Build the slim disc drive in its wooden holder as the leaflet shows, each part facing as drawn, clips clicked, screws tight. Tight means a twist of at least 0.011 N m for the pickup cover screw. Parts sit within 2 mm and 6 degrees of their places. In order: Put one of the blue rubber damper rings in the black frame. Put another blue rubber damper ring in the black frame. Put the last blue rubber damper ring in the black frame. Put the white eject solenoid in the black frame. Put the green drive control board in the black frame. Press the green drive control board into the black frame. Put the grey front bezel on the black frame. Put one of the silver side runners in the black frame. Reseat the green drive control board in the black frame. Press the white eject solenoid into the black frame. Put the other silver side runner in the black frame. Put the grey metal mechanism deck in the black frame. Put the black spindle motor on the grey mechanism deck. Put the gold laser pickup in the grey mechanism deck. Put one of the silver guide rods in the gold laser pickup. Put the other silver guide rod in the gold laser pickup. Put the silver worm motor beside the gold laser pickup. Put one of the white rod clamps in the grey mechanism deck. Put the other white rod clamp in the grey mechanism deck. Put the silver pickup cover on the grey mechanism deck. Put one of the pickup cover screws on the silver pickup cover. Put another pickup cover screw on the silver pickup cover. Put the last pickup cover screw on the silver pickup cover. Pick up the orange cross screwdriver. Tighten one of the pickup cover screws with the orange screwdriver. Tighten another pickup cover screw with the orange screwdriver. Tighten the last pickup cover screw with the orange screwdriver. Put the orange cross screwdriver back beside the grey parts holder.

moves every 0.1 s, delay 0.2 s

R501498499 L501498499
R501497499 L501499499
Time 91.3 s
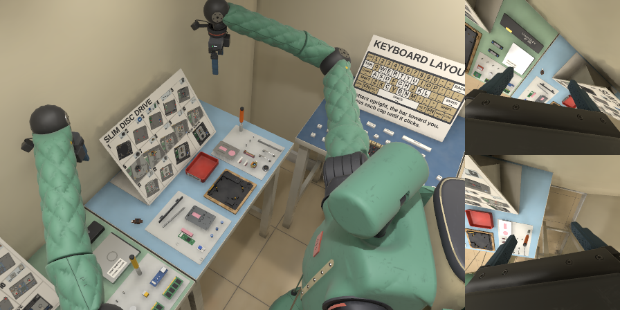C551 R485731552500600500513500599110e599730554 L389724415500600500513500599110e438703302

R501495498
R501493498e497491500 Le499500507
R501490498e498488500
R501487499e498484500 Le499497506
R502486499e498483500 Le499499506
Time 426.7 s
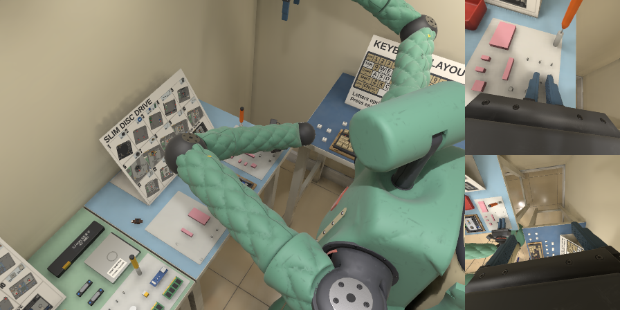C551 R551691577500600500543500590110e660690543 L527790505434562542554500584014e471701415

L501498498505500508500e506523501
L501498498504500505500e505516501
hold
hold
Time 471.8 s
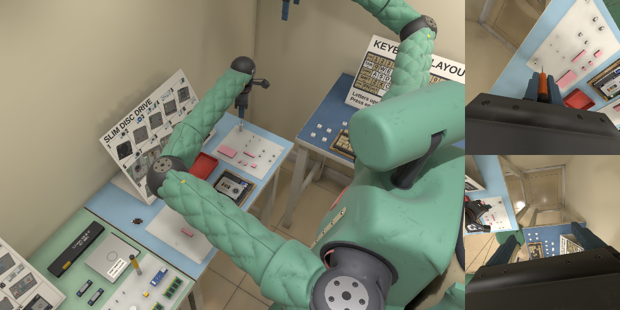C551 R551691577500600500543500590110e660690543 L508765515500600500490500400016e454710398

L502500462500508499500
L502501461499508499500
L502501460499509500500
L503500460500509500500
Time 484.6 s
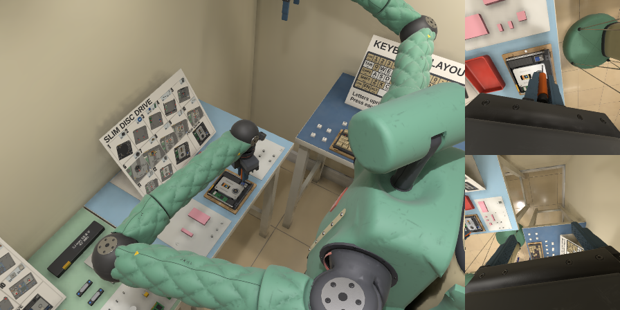C551 R551691577500600500543500590110e660690543 L509772450500600500551500414016e430723352

L501502499501529500500
L500502499500533500500
L500502499500534500500
L500502498500535500500
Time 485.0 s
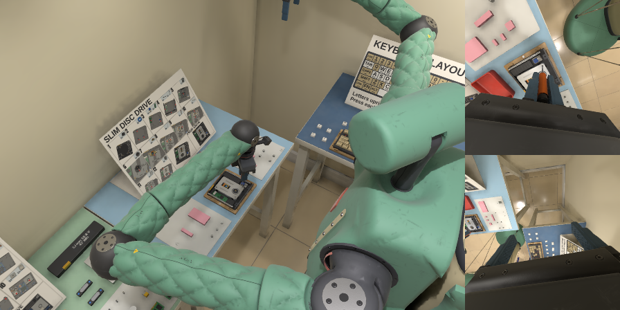C551 R551691577500600500543500590110e660690543 L509772450500600500517500401016e429719352

L501502498501534500500
L501502498501534500500
L501502499500534500500e500489505
L500502499500534500500
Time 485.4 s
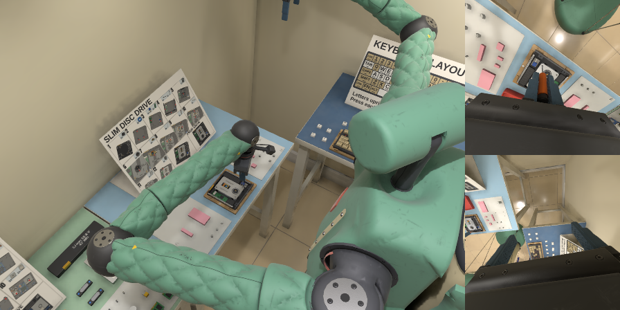C551 R551691577500600500543500590110e660690543 L509772450500600500467500405016e429715352

L500502499500534500500
L500502499500534500500
L501502499500536500500
L501502499501542500500
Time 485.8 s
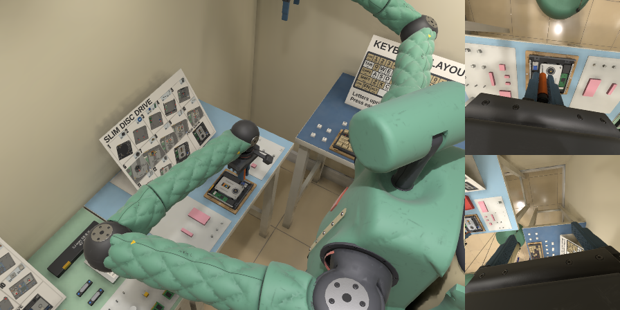C551 R551691577500600500543500590110e660690543 L509772450500600499427500431016e428710353

L501502498501549500500
L500502498501552500500
L500502499500553500500
L500502499500554500500
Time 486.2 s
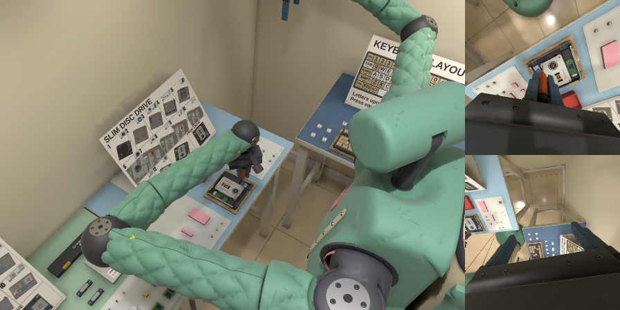C551 R551691577500600500543500590110e660690543 L509772450500600500400500491016e428705354

L500502499500553500500
L500502499500554500500
L501502499500554500500
L501502499501554500500e501489505
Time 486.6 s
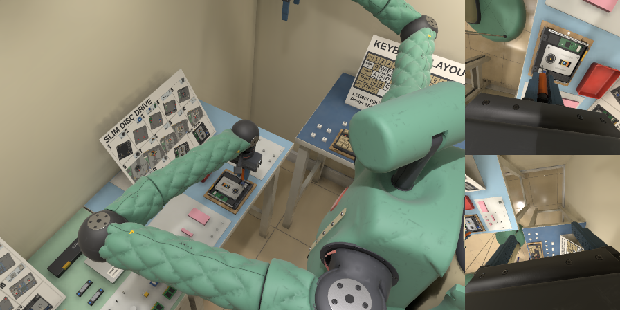C551 R551691577500600500543500590110e660690543 L509772450500600499422500563016e427700355

L501502499501554500500
L501502499500554500500
L501502499500553500500
L501502499500553500500
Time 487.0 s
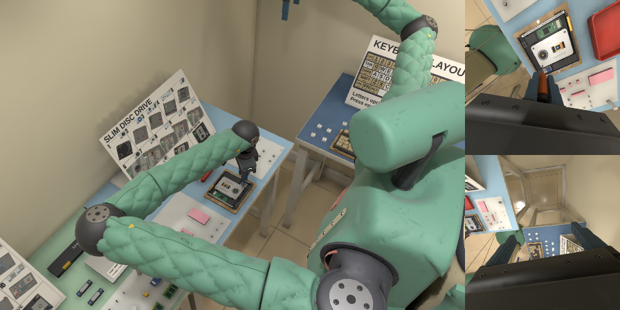C551 R551691577500600500543500590110e660690543 L509772450500600500488500599016e427695356

L501502498500554500500
L501502498500555500500
L501502498500554499500
L501502498500554499500
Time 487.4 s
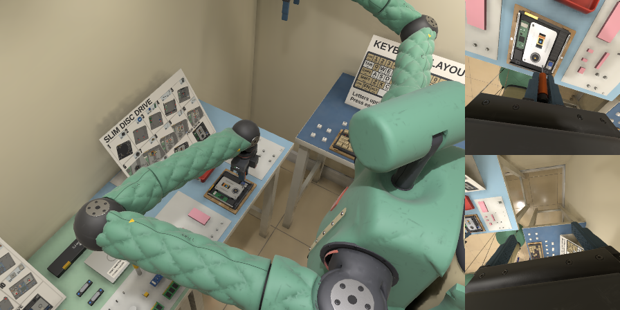C551 R551691577500600500543500590110e660690543 L509772450499600500560500580016e428691357

L501502498500553500500
L501502498500553500500
L501502499500554500500
L500502499500550500500
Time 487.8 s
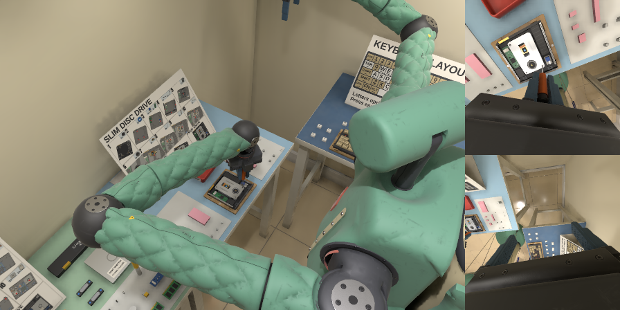C551 R551691577500600500543500590110e660690543 L509772450500600501599500516016e428688357

L500502499500543500500
L500502499500527500500
hold
hold
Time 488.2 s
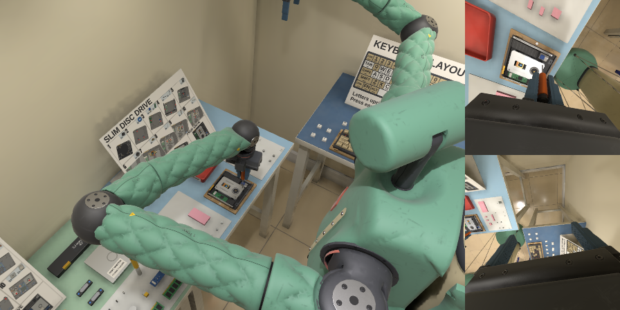C551 R551691577500600500543500590110e660690543 L509772450500600500591500459016e428686358

hold
L500500498
L500498499500499500500
L500497499500494500500e502500504
L501497499500486500500e501500503
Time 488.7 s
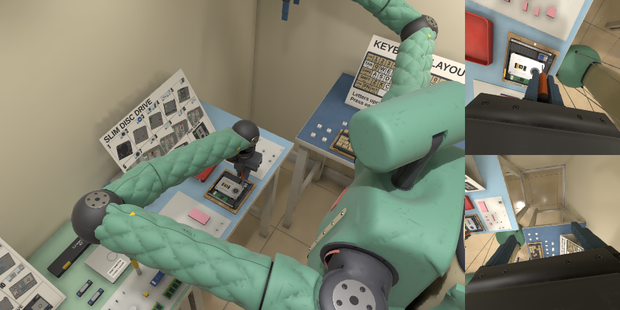C551 R551691577500600500543500590110e660690543 L509772450500600500591500458016e428685358

L501498498500470500500e501504503
Re498494501 L500498498500455500500
L500499498500447500500
L501501498500445500500e501512502
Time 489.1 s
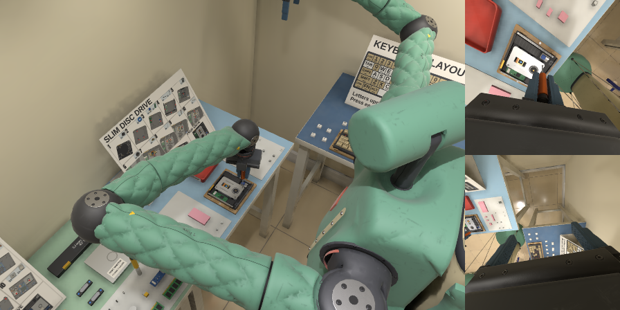C551 R551690577500600500543500590110e660690543 L509771450500600500599500488016e428685358

L500497500500444500500e501506503
L501499499500446500500
L501499499501445500500
L501499499501445501500
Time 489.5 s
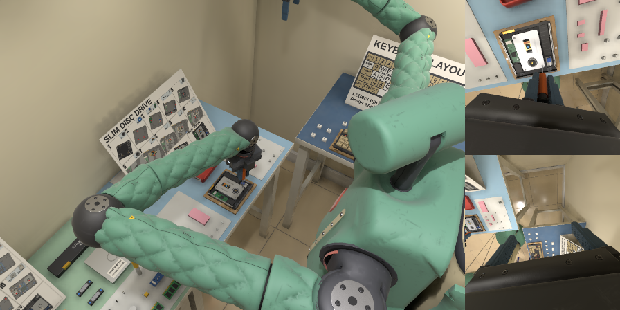C551 R551691577500600500543500590110e660690543 L509771450500600500572500569016e428689357

L500499499500444500500
L501499499500445500500
L501499498500445500500
L501499498500446500500e501510501
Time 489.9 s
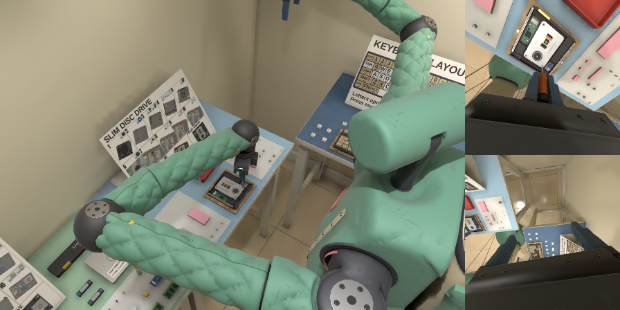C551 R551691577500600500543500590110e660690543 L509772450500600500500500600016e427694356

L500499498500445500500e501510501
L500499499500445500500
L501500499500445500500
L501498499500445501500
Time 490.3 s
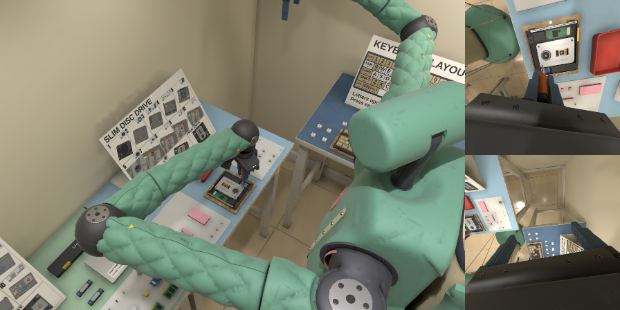C551 R551691577500600500543500590110e660690543 L509772450500600500428500570016e427698355

L501499498500444501500
L501498498501446500500
L500498499501445500500
L500499499500445500500e502513501
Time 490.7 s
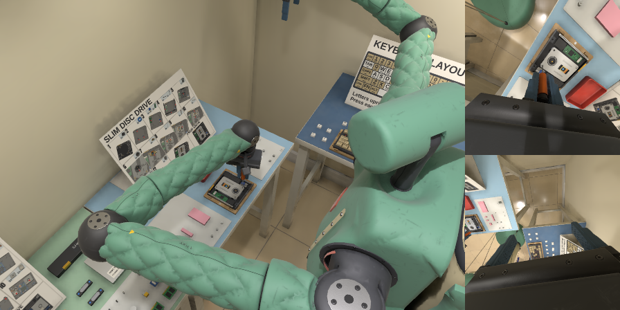C551 R551691577500600500543500590110e660690543 L509772450500600500400500497016e427703354

L500500499500444500500
L501499499500444500500
L501499498500445500500
L501498498500445500500
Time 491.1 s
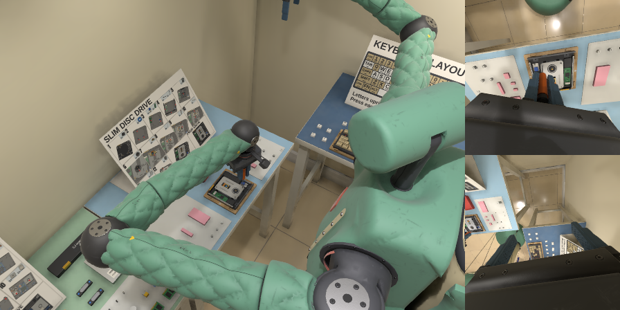C551 R551691577500600500543500590110e660690543 L509772450500600500432500426016e428709353

L501499498500445500500e503516501
L500499499500448500500e503514501
L500499499500467500500
L501499499500487500500
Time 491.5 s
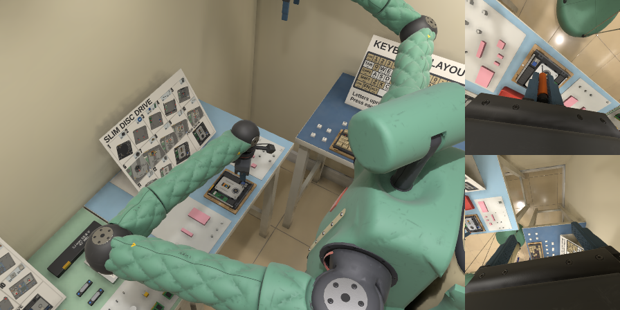C551 R551691577500600500543500590110e660690543 L509772450500600500504500400016e428715352

hold
hold
L500499499
L500500499500501500500
L500501499500506500500
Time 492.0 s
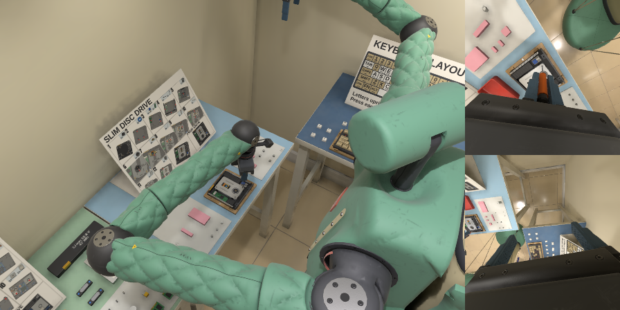C551 R551691577500600500543500590110e660690543 L509772450500600500515500401016e429716352

L501502499500512500500
L501502499500522500500
L501502499500529500500
L500502498500534500500
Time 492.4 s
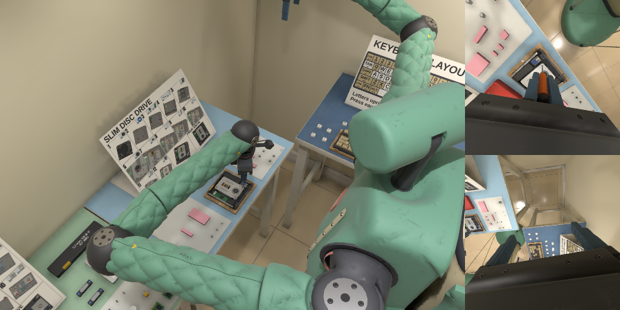C551 R551691577500600500543500590110e660690543 L509772450500600500498500400016e429714353

L500502498501535500500
L500502498501534500500
L500502499500534500500
L500502499500534500500e500491505
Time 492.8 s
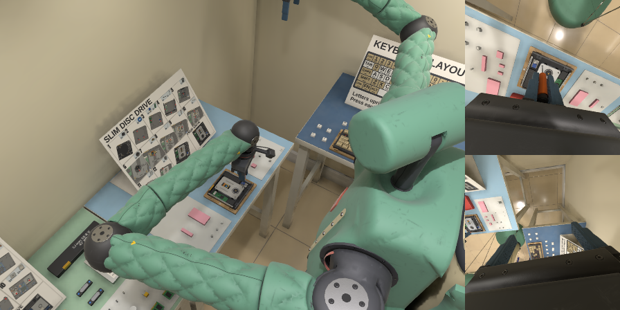C551 R551691577500600500543500590110e660690543 L509772450500600500452500412016e428711353

L500502499500534500500
L500502498501534501500
L500502498501534501500
L500502498501535500500
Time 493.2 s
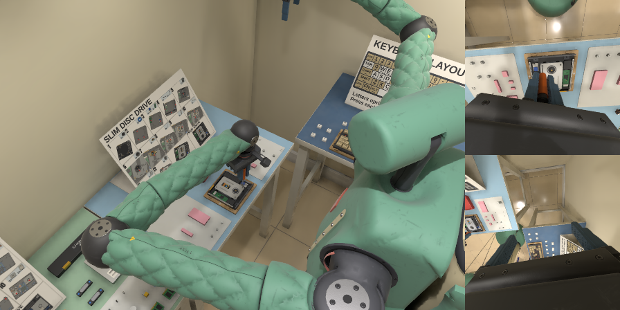C551 R551691577500600500543500590110e660690543 L509772450500600500417500445016e428706354

L500502499500536500500
L500502499500540500500
L501502499500542500500
L501502499500530500500e501494505
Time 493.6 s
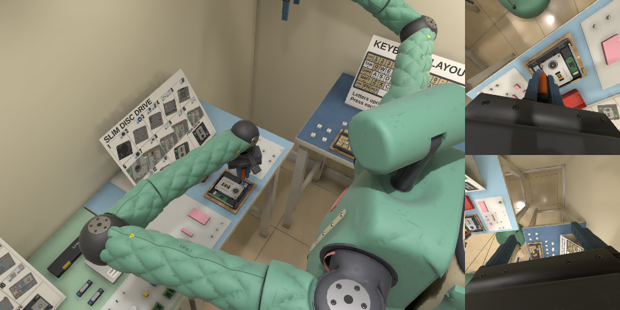C551 R551691577500600500543500590110e660690543 L509772450500600500400500493016e427703354

hold
hold
hold
L501502498501522500500
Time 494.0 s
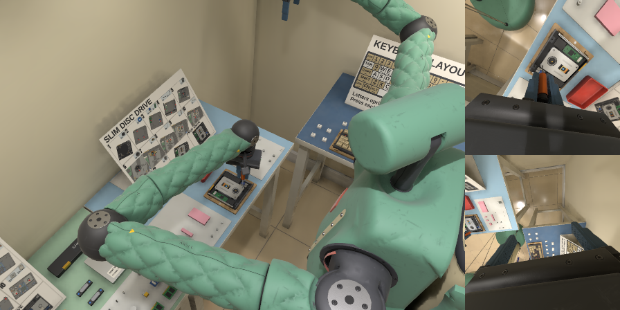C551 R551691577500600500543500590110e660690543 L509772450500600499402500519016e427701355

L501502498501543500500
L501502498500554500500
L501502499500555500500
L501502499500554500500e502491506
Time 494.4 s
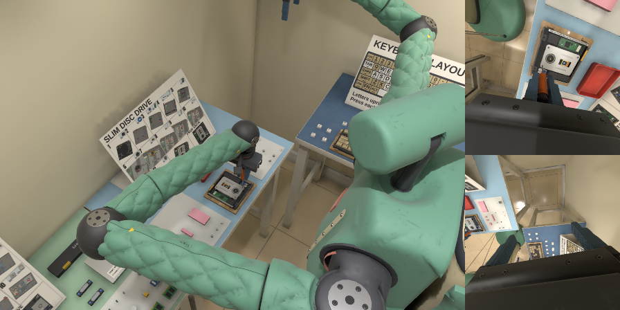C551 R551691577500600500543500590110e660690543 L509772450500600500422500563016e427698355

L501502499500554500500e502491506
L501502499500554500500e502493506
L501502499500554500500e502494506
L501502499500555500500e502494505
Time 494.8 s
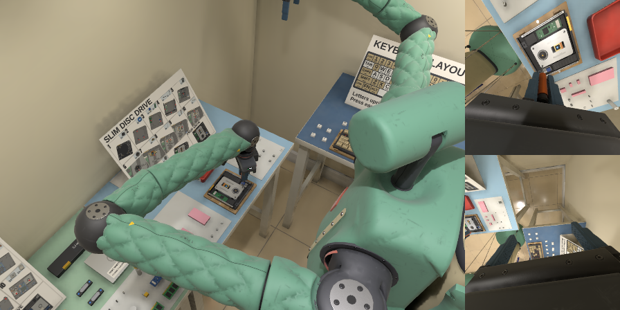C551 R551691577500600500543500590110e660690543 L509772450500600500488500599016e427693357

L501502498500555500500
L500502498500554499500
L500502498500553500500
L500502498500554500500
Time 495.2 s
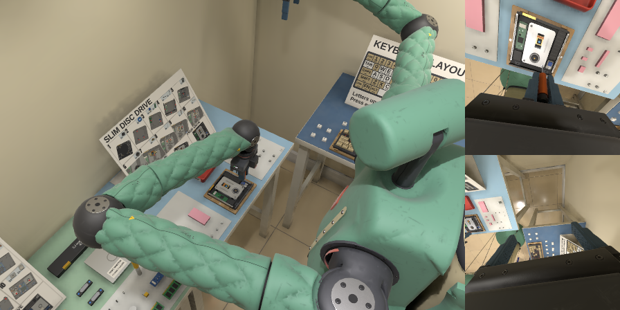C551 R551691577500600500543500590110e660689543 L509772450500600500561500579016e428689357

L500502498500554501500
L500502498500554501500
L500502499500553501500
L500502499500554501500
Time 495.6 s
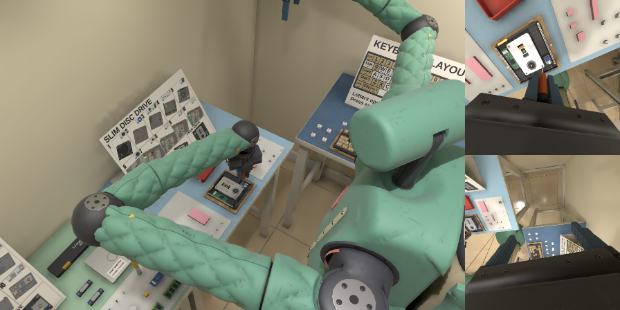C551 R551691577500600500543500590110e660689543 L509772450500600501599500513016e428686358

L500502499500551501500
L500502499500533501500
hold
L500502499500502500500
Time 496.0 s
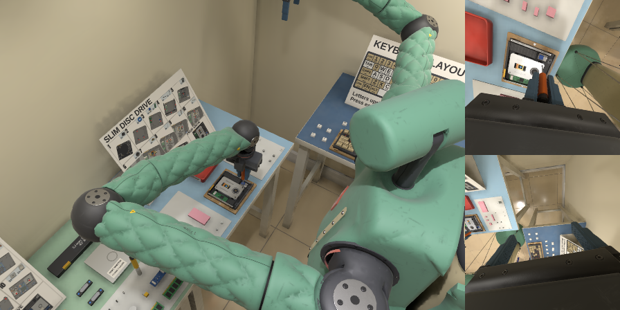C551 R551691577500600500543500590110e660689543 L509772450500600500586500450016e428683359

hold
hold
L500499498
L501497498501499501500
L501496498501494501500
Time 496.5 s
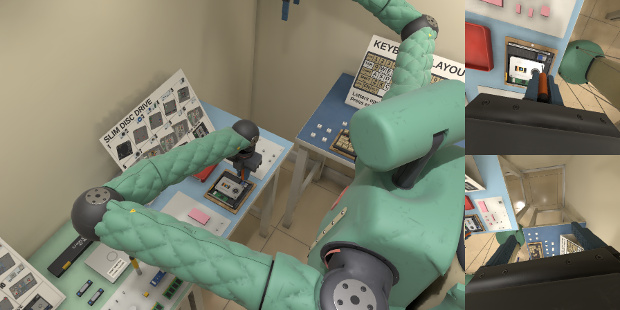C551 R551691577500600500543500590110e660689543 L509772450501600499585499448016e428683359

L500497498500486500500
L500498498500470500500
L500499499500455500500
L500498499500447500500
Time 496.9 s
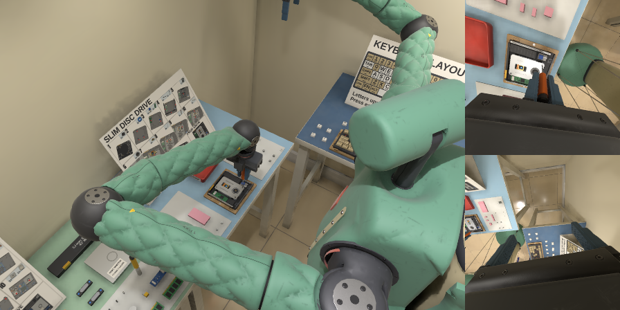C551 R551691577500600500543500590110e660689543 L509771450500600500592500460016e428684358

L500499499500446500500
L501499499500445500500e500509501
L501499499500446500500
L501499499501446500500
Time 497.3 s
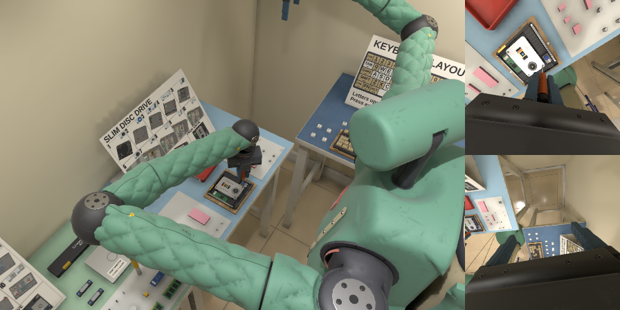C551 R551691577500600500543500590110e660689543 L509771450500600500594500534016e428687357

L501500499501446500500
L500499499500446500500
L500498499500445500500e501509502
L501498498500445500500
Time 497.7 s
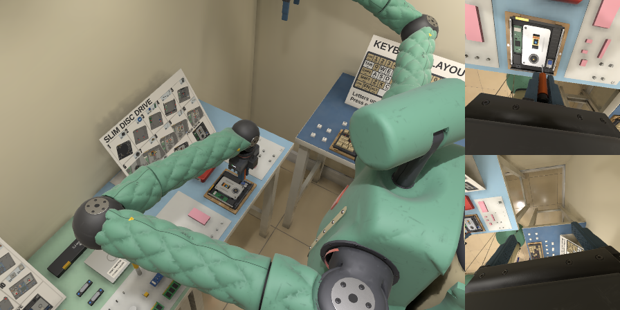C551 R551691577500600500543500590110e660689543 L509771450500600500543500590016e427692356

L501498499500446500500
L501499499500446500500
L500499499500446500500
L500499498500446500500
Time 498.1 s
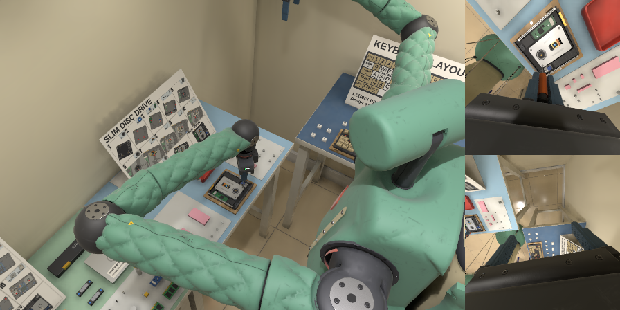C551 R551691577500600500543500590110e660689543 L509771450500600500465500594016e427696356

L501499498500446500500
L501499498500445501500
L501499499500445501500e502512502
L500498499500446500500e502512501
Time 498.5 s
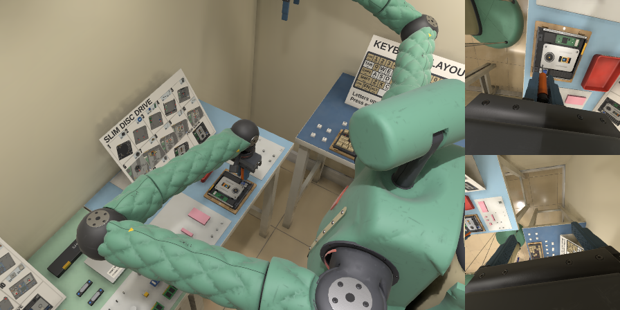C551 R551691577500600500543500590110e660689543 L509771450500600500409501541016e427701354

L500498499500446500500e502514500
L500499499500446500500e502516500
L500499499500446501500
L500499498500445501500
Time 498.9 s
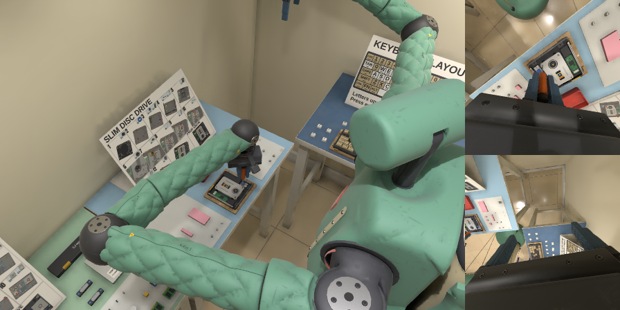C551 R551691577500600500543500590110e660689543 L509771450500600500406500465016e428706354

L501498499500449500500
L501499499500468500500
hold
hold
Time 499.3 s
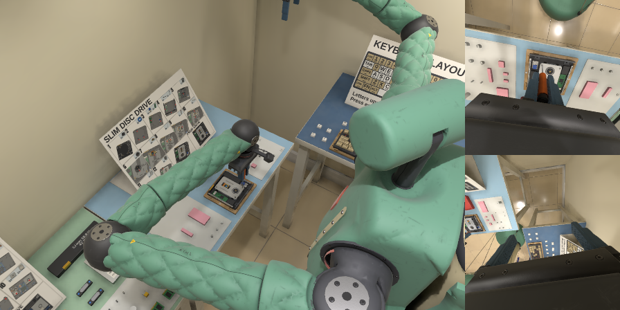C551 R551691577500600500543500590110e660689543 L509771450500600500455500411016e428712353

L501498498500500500500
hold
hold
L500499499
hold
